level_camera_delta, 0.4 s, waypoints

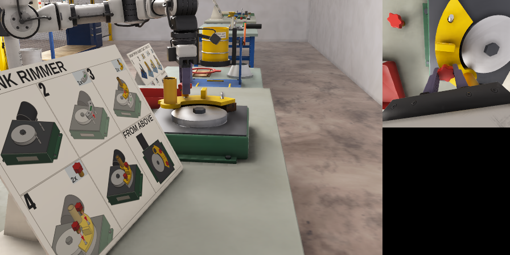R -19 251 1131, 1 100 0, 18 0 -98, 32. Base. Camera 369, 0 31 95, 100 1 0

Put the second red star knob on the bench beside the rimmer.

R500499501499389500468 B500500500
